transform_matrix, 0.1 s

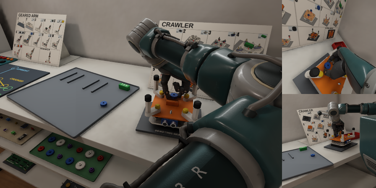R 592 16 80, 1 0 -100, 78 -63 0, 13, tips 15 27 124, 15 66 126, 7 43 74, -10 40 66, -22 39 59. Camera 171 -230 377, 62 59 -53, 68 -73 -1
matrix: 0.626 0.780 0.006 0.592 0.779 -0.626 0.004 0.016 0.006 0.002 -1.000 0.080; gripper: 0.013; thumb: 0.015 0.027 0.124; index: 0.015 0.066 0.126; middle: 0.007 0.043 0.074; ring: -0.010 0.040 0.066; little: -0.022 0.039 0.059

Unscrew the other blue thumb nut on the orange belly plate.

matrix: 0.581 0.814 0.004 0.592 0.814 -0.581 0.005 0.017 0.006 0.001 -1.000 0.080; gripper: 0.000; thumb: 0.016 0.033 0.123; index: 0.016 0.059 0.124; middle: 0.007 0.043 0.073; ring: -0.010 0.040 0.064; little: -0.021 0.039 0.059
